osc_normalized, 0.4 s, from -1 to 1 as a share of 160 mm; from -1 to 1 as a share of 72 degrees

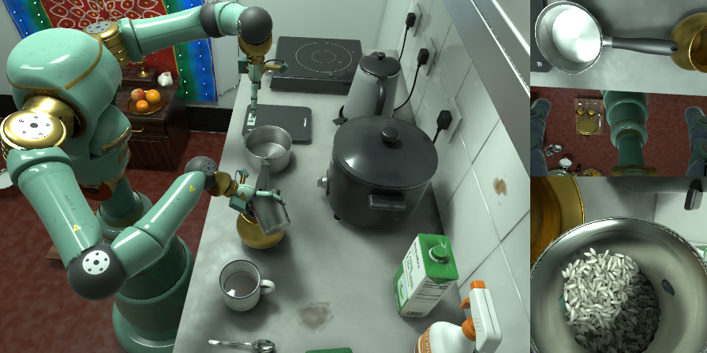R 458 -141 1078, 80 0 -60, 60 9 80, 56, tips 0 -34 96, 0 33 97. L 404 72 1207, 0 0 -100, 0 -100 0, 83, tips 0 50 96, 0 -49 97. Camera 493 -607 1720, -7 66 -75, 99 10 0

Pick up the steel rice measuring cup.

[0.009, 0.021, 0.008, -0.047, -0.021, 0.037, 0.01, 0.000, 0.000, 0.000, 0.000, 0.000, 0.000, 0.000, 0.000, 0.000, 0.000, 0.000, 0.000, -1.00, 0.000, 0.000, 0.000, 0.000, 0.000, 0.000]
